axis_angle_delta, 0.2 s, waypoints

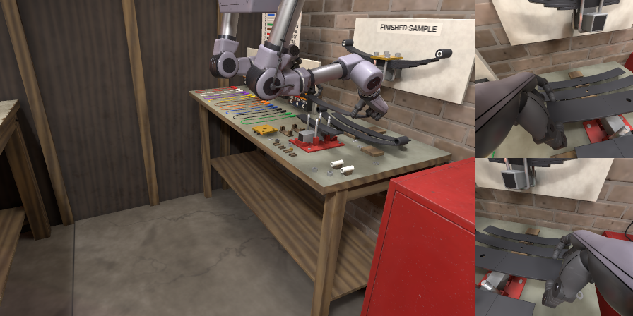R 354 -154 1005, 1 49 -87, 99 -13 -7, 25, tips 15 16 110, 23 69 110, 5 45 63, -12 43 56, -28 41 51. L 361 154 1006, 1 -48 -88, -99 -12 6, 26, tips 16 -16 111, 23 -69 110, 5 -45 62, -12 -43 55, -28 -40 51. Base. Camera -514 -984 1353, 37 83 -41, 91 -41 -1

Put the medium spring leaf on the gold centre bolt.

right position: 0.1 0.1 0.1; rotation: 0.31 -0.94 0.15 0.1; gripper: 1.0; thumb: 0.4 2.1 -0.5; index: -0.1 -2.1 -1.3; middle: 0.0 0.0 0.0; ring: 0.0 0.0 0.0; little: 0.0 0.0 0.0
left position: 0.1 -0.1 0.0; rotation: -0.38 0.86 0.32 0.1; gripper: 1.1; thumb: 0.5 -2.2 -0.6; index: -0.2 2.1 -1.3; middle: 0.0 0.0 0.0; ring: 0.0 0.1 0.1; little: 0.0 0.0 0.0
base: -0.5 0.0 0.0
